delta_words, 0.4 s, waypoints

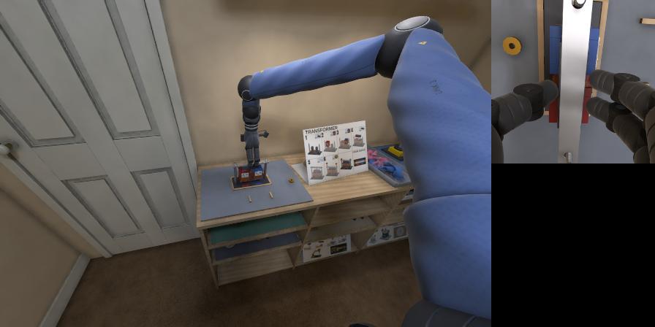R 26 487 678, 1 100 -5, 21 -5 -98, 29, tips 0 -27 176, 15 25 177, -15 25 178. Camera 629, 0 59 81, 100 0 0

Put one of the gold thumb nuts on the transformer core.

R right 0 open 11t500494501i500506501m500506501
